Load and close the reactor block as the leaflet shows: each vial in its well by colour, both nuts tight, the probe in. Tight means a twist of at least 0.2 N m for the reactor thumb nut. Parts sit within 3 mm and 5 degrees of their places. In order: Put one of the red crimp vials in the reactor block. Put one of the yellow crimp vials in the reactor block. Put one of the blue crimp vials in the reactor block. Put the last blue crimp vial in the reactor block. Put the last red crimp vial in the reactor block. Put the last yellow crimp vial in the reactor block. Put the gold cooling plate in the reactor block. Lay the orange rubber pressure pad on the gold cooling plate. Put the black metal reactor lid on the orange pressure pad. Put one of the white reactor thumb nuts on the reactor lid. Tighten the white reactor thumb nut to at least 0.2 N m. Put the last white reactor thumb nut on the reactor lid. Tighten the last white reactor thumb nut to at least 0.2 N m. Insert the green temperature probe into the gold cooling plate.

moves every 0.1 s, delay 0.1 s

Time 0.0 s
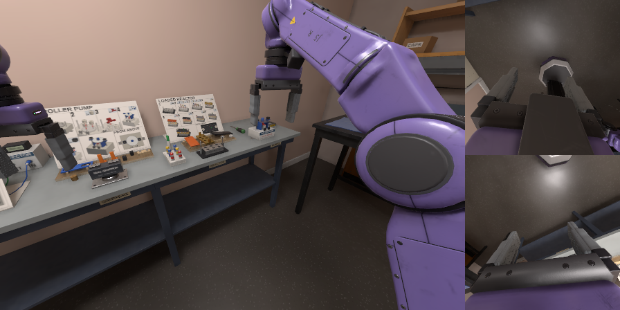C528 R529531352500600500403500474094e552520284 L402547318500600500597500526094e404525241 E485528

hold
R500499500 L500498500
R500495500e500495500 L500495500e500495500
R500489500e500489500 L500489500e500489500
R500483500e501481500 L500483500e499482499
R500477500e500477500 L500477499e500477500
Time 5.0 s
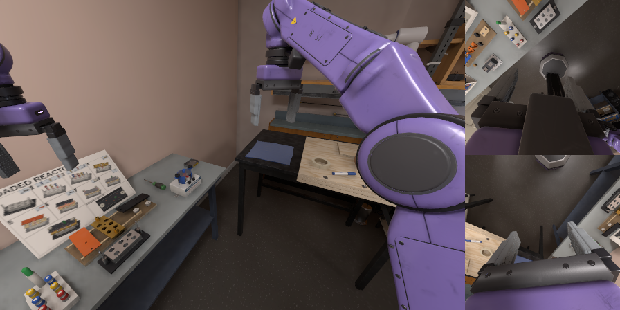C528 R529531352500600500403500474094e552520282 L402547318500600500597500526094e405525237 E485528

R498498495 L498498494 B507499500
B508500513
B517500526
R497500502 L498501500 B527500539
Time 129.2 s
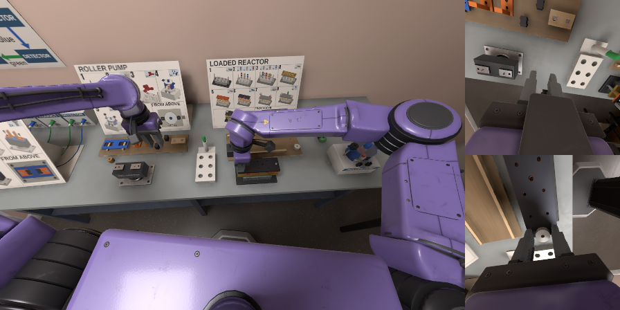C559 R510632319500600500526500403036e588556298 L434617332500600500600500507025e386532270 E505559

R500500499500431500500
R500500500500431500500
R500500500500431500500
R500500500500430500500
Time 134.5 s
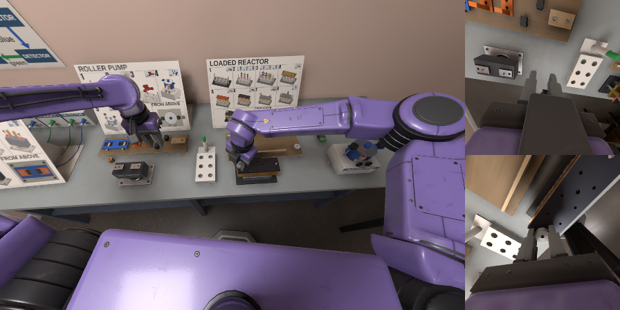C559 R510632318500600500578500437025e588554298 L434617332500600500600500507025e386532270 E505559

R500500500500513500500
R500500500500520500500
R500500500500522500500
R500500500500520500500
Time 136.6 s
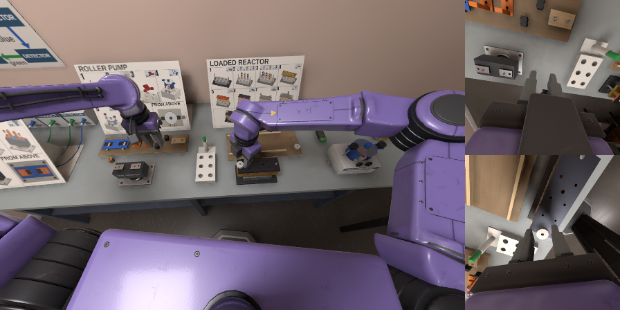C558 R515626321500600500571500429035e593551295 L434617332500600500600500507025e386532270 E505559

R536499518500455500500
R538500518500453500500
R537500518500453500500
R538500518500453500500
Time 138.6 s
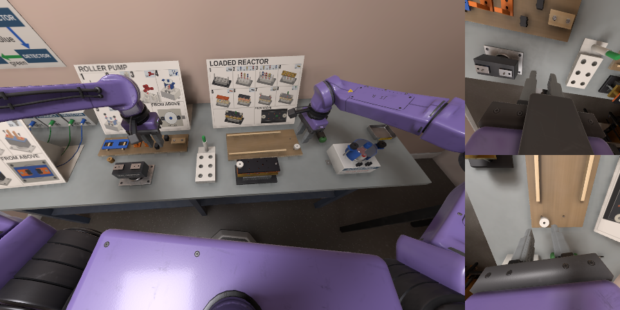C559 R576634350500600499470501595035e614553281 L434617332500600500600500507025e386532270 E505559

R503525501
R501512500501499500500
hold
hold
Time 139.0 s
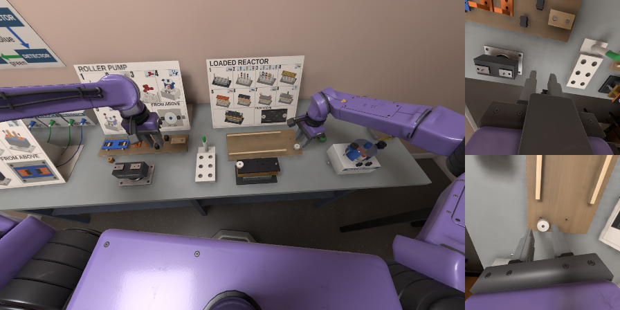C559 R577641351500600500466500594035e614556282 L434617332500600500600500507025e386532270 E505559

R500500500500500500500
hold
R499501500
R499507500
R499515501
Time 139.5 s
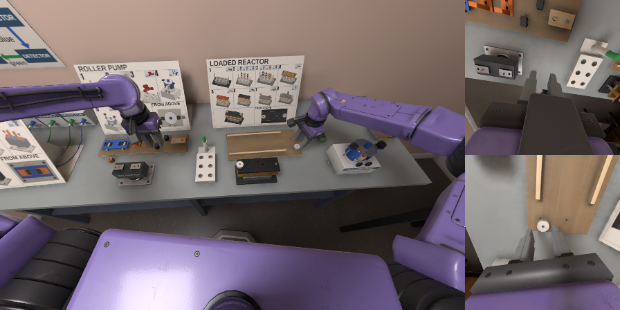C559 R577641351500600499466501594035e614556282 L434617332500600500600500507025e386532270 E505559

R500520501
R500520501
R500516500
R500513500
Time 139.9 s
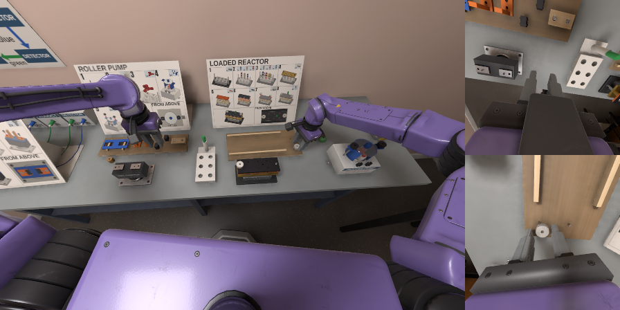C559 R577648351500600499466501594035e613559284 L434617332500600500600500507025e386532270 E505559

hold
R500504500
hold
hold
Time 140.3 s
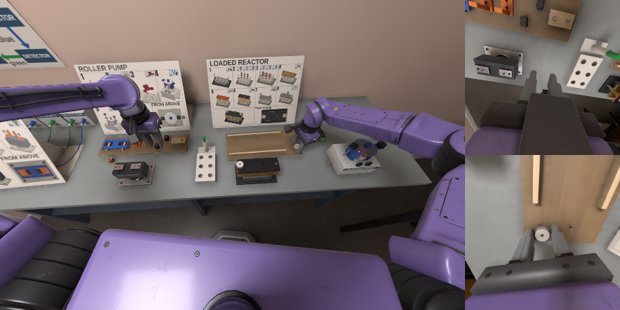C559 R577650351500600499466501594035e613560284 L434617332500600500600500507025e386532270 E505559

hold
R500499500500500500484
hold
hold
hold
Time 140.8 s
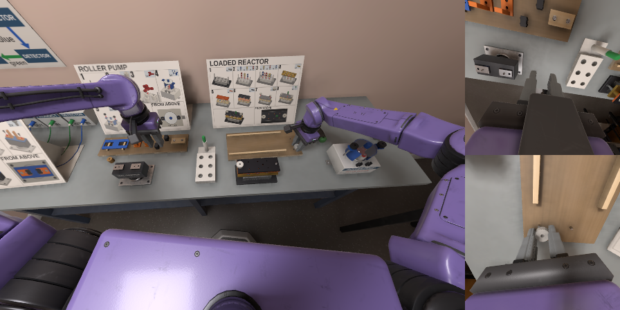C559 R577650351500600499466501594025e613560284 L434617332500600500600500507025e386532270 E505559

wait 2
R500493499
R500483499
R500466500
R499451500500499500500
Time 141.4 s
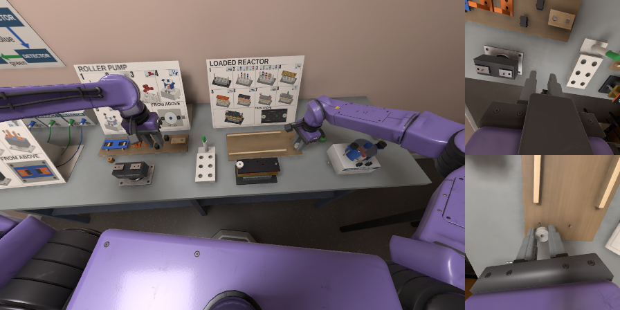C559 R577645351500600500466500594025e614558283 L434617332500600500600500507025e386532270 E505559

R496442497500495500500
R492442493500489500500
R484455485499477500500
R476470477499465499500
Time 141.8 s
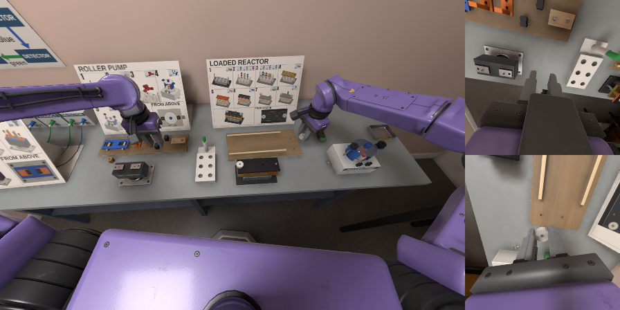C559 R574626349500600501456499590025e615549279 L434617332500600500600500507025e386532270 E505559

R468485468499451499500
R462493463500443500500
R458497459499438500500
R457499459499437500500
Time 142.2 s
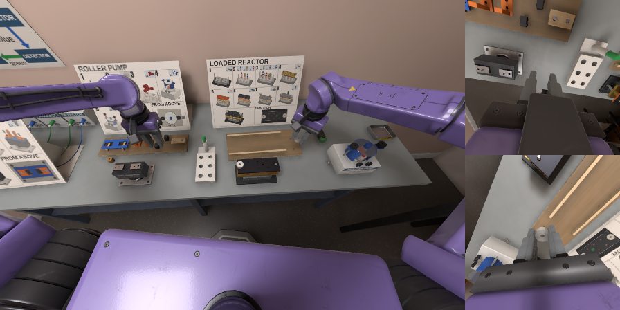C559 R564622339501600500416500555025e615545276 L434617332500600500600500507025e386532270 E505559

R460499462499440500500
R464499466499446501500
R471499472499456501500
R476499477499465500500
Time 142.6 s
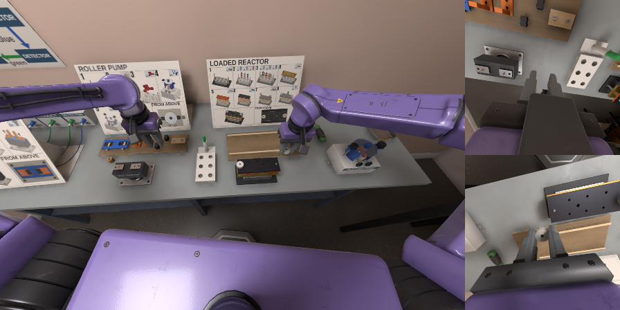C559 R551622326501600500401501488025e614542276 L434617332500600500600500507025e386532270 E505559

R484499484499476500500
R489499489500484500500
hold
R498500498500496500500
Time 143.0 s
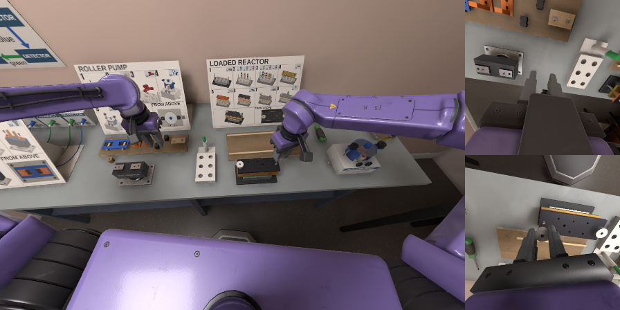C559 R545621321501600500409501459025e612541277 L434617332500600500600500507025e386532270 E505559

hold
R500500500
hold
R500501499
R500505499
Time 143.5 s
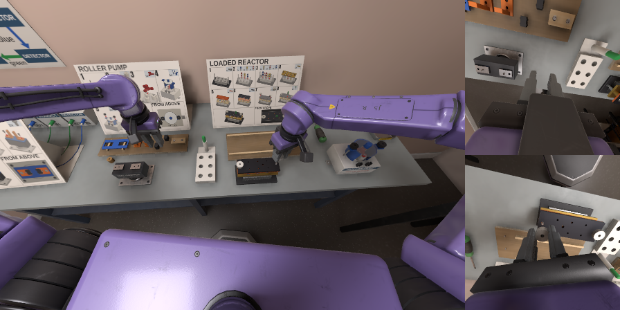C559 R545621321501600500409500458025e612541278 L434617332500600500600500507025e386532270 E505559

R500510500
R500516500
R500519500
R500518500
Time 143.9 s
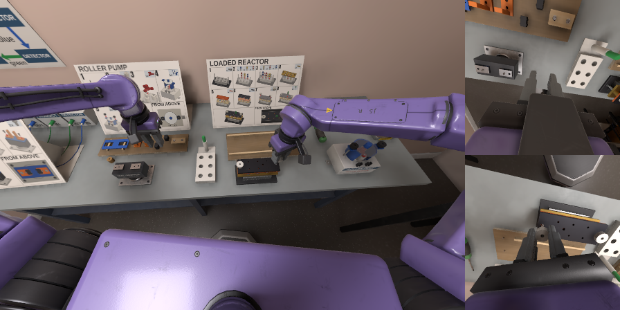C559 R545626321501600500409501458025e611542279 L434617332500600500600500507025e386532270 E505559

R500514500
R500508500
hold
hold
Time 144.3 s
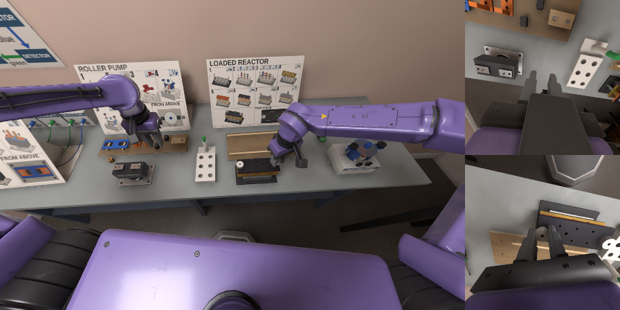C559 R545630321501600500409501458025e611544280 L434617332500600500600500507025e386532270 E505559

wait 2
R501500500
R501501500
R501503500
R500504500
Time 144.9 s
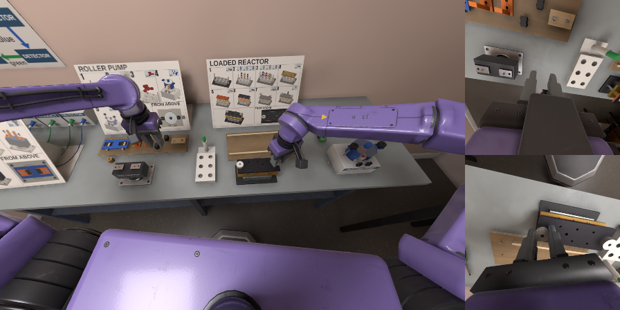C559 R545630321501600500409500458025e611544280 L434617332500600500600500507025e386532270 E505559

R500504500
R500503500
R500500500
hold
hold
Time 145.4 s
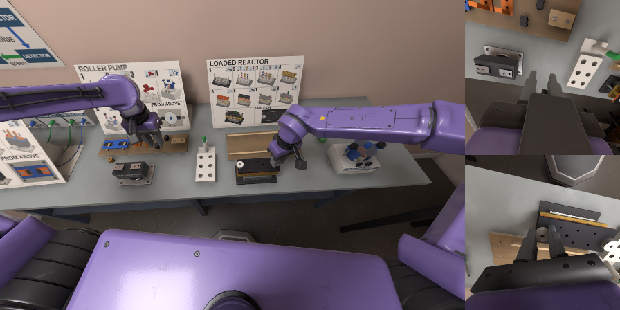C559 R545631321501600500409501458025e611545280 L434617332500600500600500507025e386532270 E505559

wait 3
R500500500500502501500
R500500500500512501500
R500500501501525501500
R500500501500543501500
R500500501500556501500
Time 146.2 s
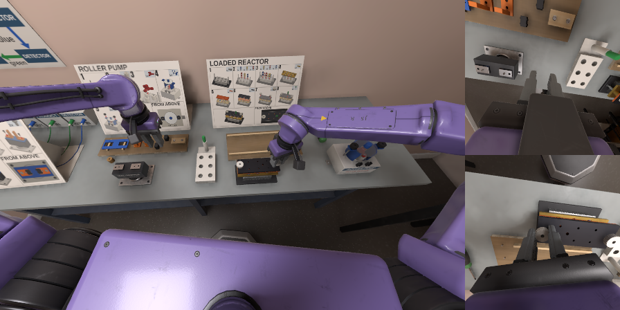C558 R545631321500600500403500474025e612545280 L434617332500600500600500507025e386532270 E505559

R500500501500565501500
R500500501500568500500
R500500501500569500500
R500500501500569500500
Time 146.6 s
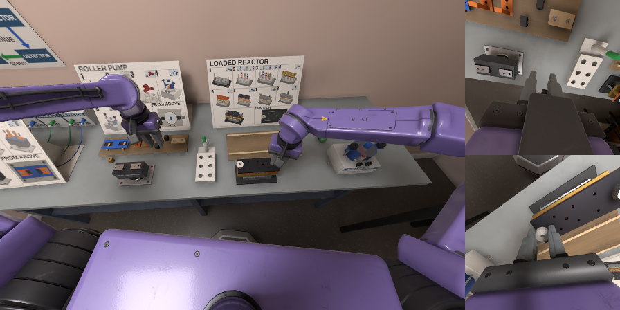C558 R545631321500600500412500548025e612547280 L434617332500600500600500507025e386532270 E505559

R500500501500568501500
R500500501500568501500
R500500501500568501500
R500500501500569500500
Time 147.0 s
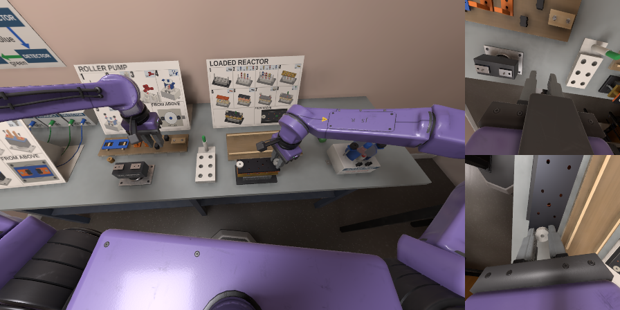C558 R545631321499600500475500597025e613549280 L434617332500600500600500507025e386532270 E505559

R500500501500569500500e504509500
R500500501500569500500
R500500501500569500500
R500501501499569500500
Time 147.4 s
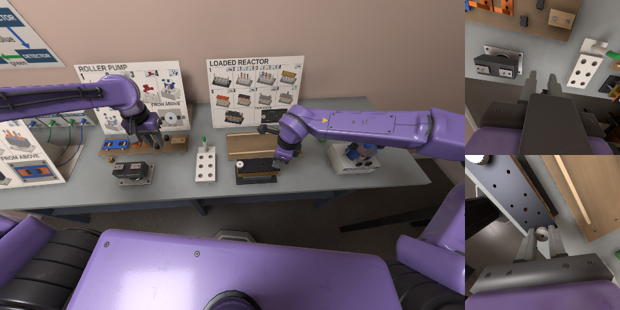C558 R545631321500600500554500584025e614551280 L434617332500600500600500507025e386532270 E505559

R500501501499569500500
R500501501500569501500
R500501501500569500500
R500501501500568500500
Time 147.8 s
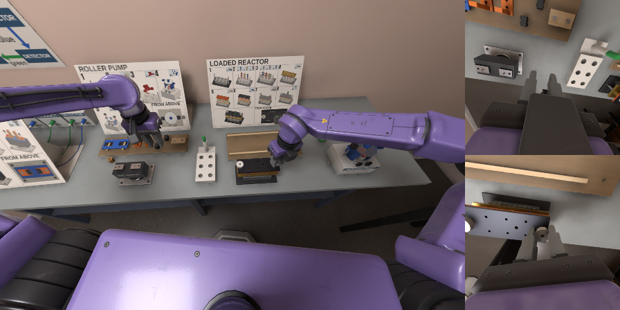C558 R545631321499600500599500517025e615554280 L434617332500600500600500507025e386532270 E505559

R500501501499568500500
R500501501500569500500
R500501501500569500500
R500501500500569500500e503512500
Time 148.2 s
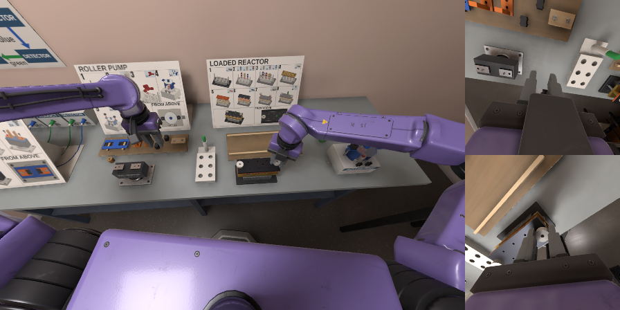C558 R545631321500600500580500440025e616556280 L434617332500600500600500507025e386532270 E505559

R500501500500568501500
R500501501500569501500
R500501501499569501500
R500501501499567500500
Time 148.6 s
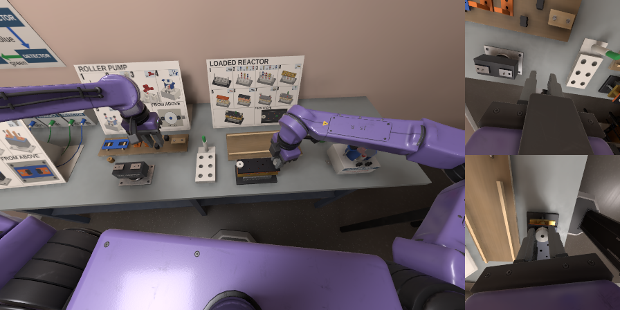C558 R545631321500600500520500402024e617559280 L434617332500600500600500507025e386532270 E505559

R500501501500557500500
R500501501500544500500
R500501501500526500500
R500501501500513500500
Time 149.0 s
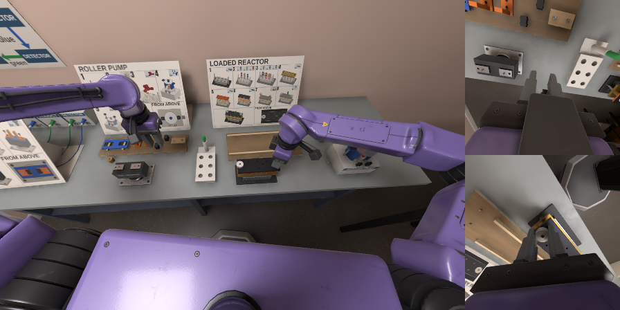C558 R545631321500600500452500412024e617562280 L434617332500600500600500507025e386532270 E505559

hold
hold
hold
R500501501500499500512
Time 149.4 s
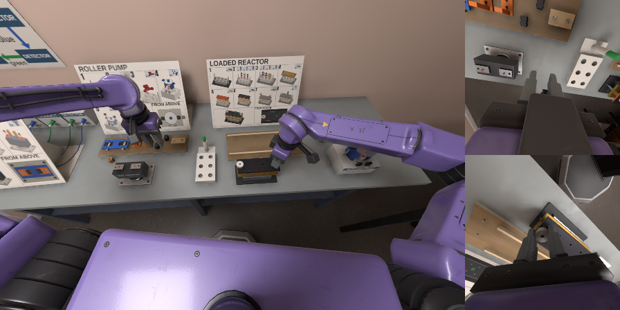C558 R545631321500600500442500419024e617563280 L434617332500600500600500507025e386532270 E505559

hold
hold
hold
R500499499500498500500
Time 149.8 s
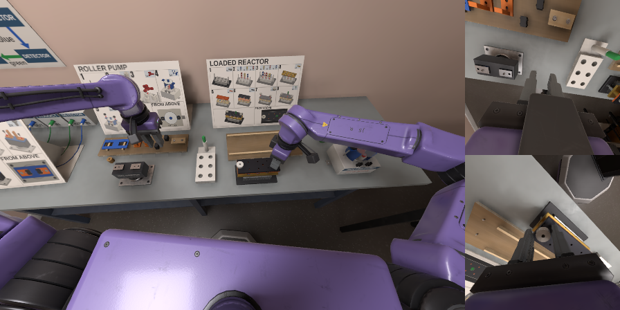C559 R545632321500600500442500418036e617563280 L434617332500600500600500507025e386532270 E505559

R500499499500488500500
R500500500500475500500
R500500500500458500500
R500500500500444500500
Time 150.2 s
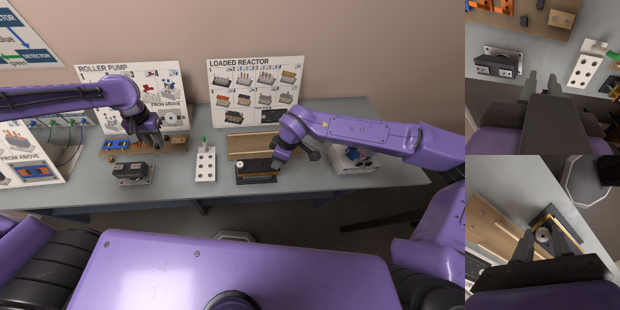C559 R545632321500600500464500407036e617561280 L434617332500600500600500507025e386532270 E505559

R500500500500435500500
R500500500501432500500
R500500500501431500500
R500499500501431500500
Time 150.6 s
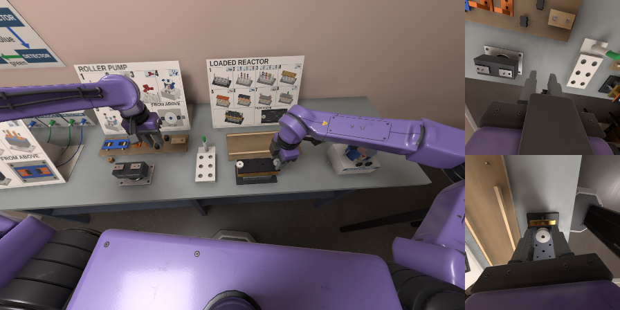C559 R545632321499600500541501409036e616558280 L434617332500600500600500507025e386532270 E505559

R500500500500431500500
R500500500500432500500
R500500500500432500500e499496500
R500500500501432500500
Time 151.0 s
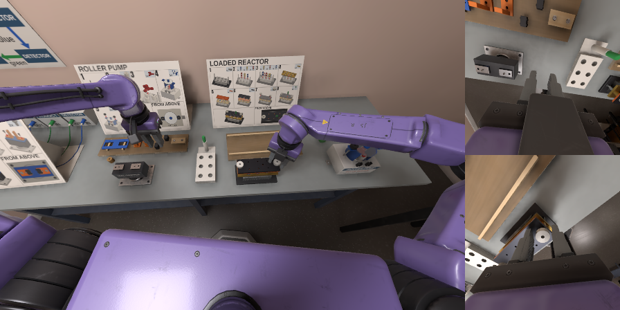C559 R545632321499600500595501467036e616555280 L434617332500600500600500507025e386532270 E505559

R500500500501431500500
R500500500501431500500
R500499500500431500500
R500499500500431500500
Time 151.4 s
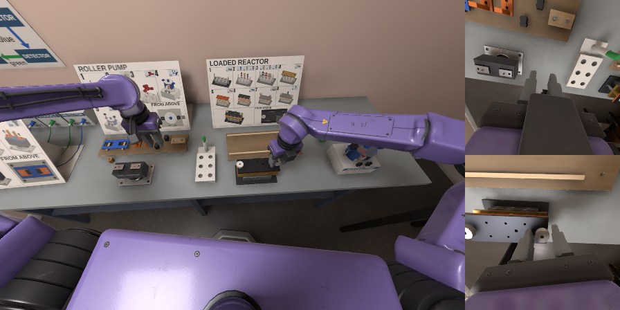C559 R545632321499600500588501547036e615553280 L434617332500600500600500507025e386532270 E505559

R500499500500432500500
R500500499501432500500
R500500500501432500500
R500500500501431500500
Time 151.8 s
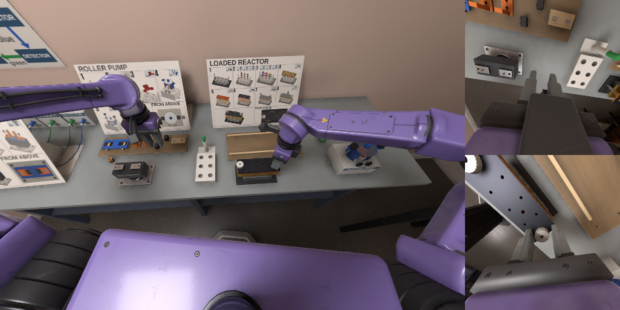C559 R545631321499600500535500594036e614551280 L434617332500600500600500507025e386532270 E505559

R500500500500431500500
R500500500500431500500
R500500500500431499500
R500499500501431500500
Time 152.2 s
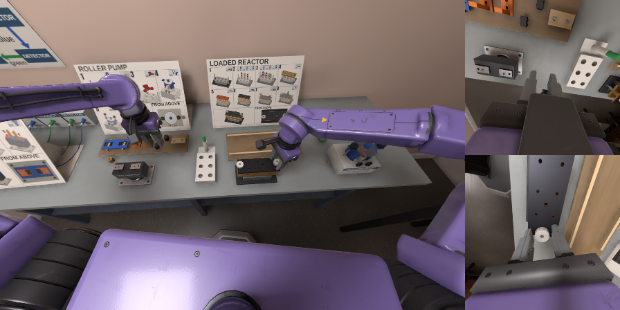C559 R545631321499600500446500584036e613548280 L434617332500600500600500507025e386532270 E505559

R500500500501432500500
R500500499500432500500
R500500500500432500500
R501500500500433499500
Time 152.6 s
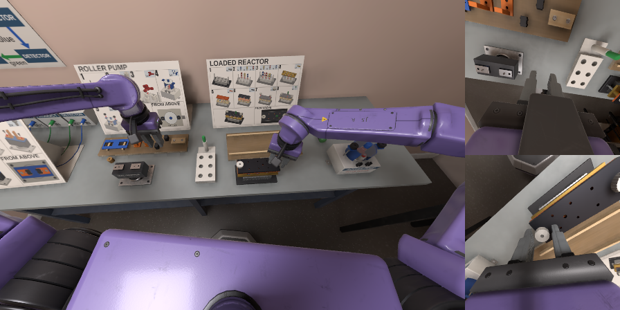C559 R545631321499600500402499518036e612545280 L434617332500600500600500507025e386532270 E505559

R500500500500443499500
R500500500500455500483
R500500500500474500500
R501500500500488500500
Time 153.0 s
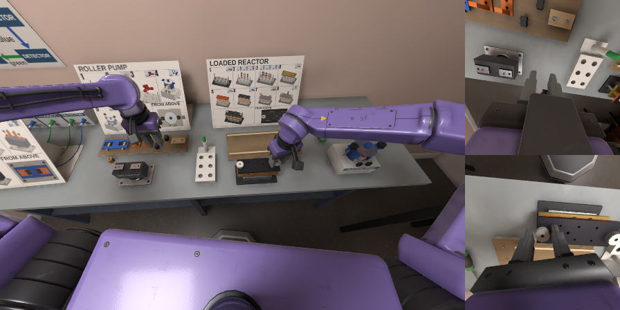C559 R545631321499600500408499461024e611544280 L434617332500600500600500507025e386532270 E505559

hold
hold
R501500500500500500500
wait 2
R501500500500511500500
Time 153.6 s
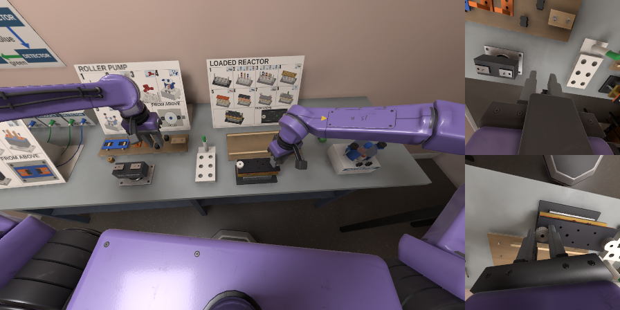C559 R545631321499600500409499458024e611544280 L434617332500600500600500507025e386532270 E505559

R501500500500525500500
R501500500500544500500
R501500500500557500500e503507500
R500500500500565500500
